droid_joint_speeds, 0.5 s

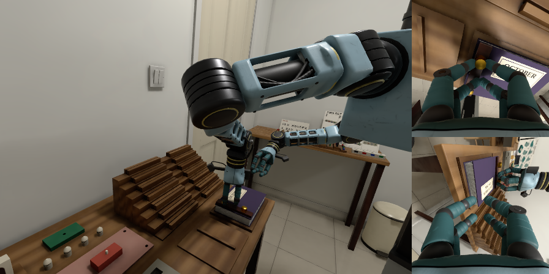R joints 33 24 -59 72 107 -63 -93, 406 32 90, -25 85 -47, -13 45 88, 12, tips 18 -14 131, 19 14 131, -19 14 131, -19 -14 131. L joints 55 69 -98 122 -124 64 16, 319 257 61, 0 -1 -100, 70 -71 0, 11, tips 18 14 130, 19 -14 130, -19 -6 127, -19 5 127. Torso joints 813. Base. Camera -101 684 454, 78 -56 -28, -56 -83 8

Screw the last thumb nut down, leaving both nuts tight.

[0.00, 0.00, 0.00, 0.00, 0.00, 0.00, 0.00, 0.89, 0.000, 0.000, 0.000, 0.000, 0.000, 0.000, 0.000, 0.000, 0.000, 0.000, 0.000, 0.000, 0.24, 0.08, -0.25, -0.03, 0.08, -0.11, -2.33, 1.00, 0.000, 0.005, 0.003, 0.000, -0.008, 0.006, 0.000, -0.006, 0.004, 0.000, 0.006, 0.004, -0.001, 0.000, 0.000, 0.000]
